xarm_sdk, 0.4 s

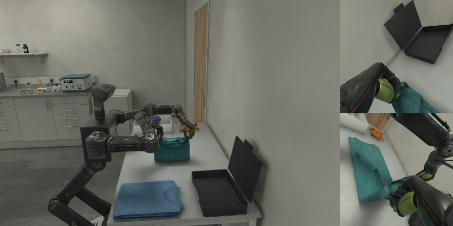R 389 67 195, 16 -7 -99, 81 59 8, 1, tips 17 32 124, 22 49 125, 3 47 125, -13 47 122, -28 49 109. L 604 66 195, -6 -13 -99, -91 42 0, 0, tips 16 -31 124, 21 -47 125, 5 -46 125, -13 -47 122, -27 -49 110. Base. Camera 426 -1432 852, 3 95 -30, 100 -4 -2
right.set_servo_cartesian([388.6, 66.6, 195.1, 175.2, 8.7, 125.2])
right.set_gripper_position(9)
right.move_thumb(17.2, 31.8, 123.5)
right.move_index(21.6, 48.5, 125.1)
right.move_middle(2.9, 47.1, 125.5)
right.move_ring(-12.6, 47.2, 122.1)
right.move_little(-27.6, 48.6, 109.5)
left.set_servo_cartesian([603.8, 66.3, 195.0, 179.8, -8.3, -114.7])
left.set_gripper_position(4)
left.move_thumb(16.0, -31.2, 124.0)
left.move_index(21.5, -47.1, 124.6)
left.move_middle(4.7, -46.2, 125.0)
left.move_ring(-12.8, -46.5, 122.0)
left.move_little(-27.1, -49.2, 109.6)
base.move(0.0, 0.0, 0.0)

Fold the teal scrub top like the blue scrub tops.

right.set_servo_cartesian([391.7, 121.7, 236.6, 175.1, 9.2, 135.0])
right.set_gripper_position(2)
right.move_thumb(19.5, 67.6, 105.9)
right.move_index(17.9, 26.6, 113.4)
right.move_middle(5.6, 36.0, 119.5)
right.move_ring(-12.5, 47.5, 122.0)
right.move_little(-27.7, 49.4, 109.4)
left.set_servo_cartesian([606.1, 121.9, 236.3, 180.0, -9.4, -124.4])
left.set_gripper_position(0)
left.move_thumb(19.7, -69.0, 106.1)
left.move_index(18.1, -26.9, 114.4)
left.move_middle(4.9, -36.4, 119.6)
left.move_ring(-12.8, -46.4, 121.9)
left.move_little(-27.0, -49.2, 109.6)
base.move(0.0, -0.1, 0.0)
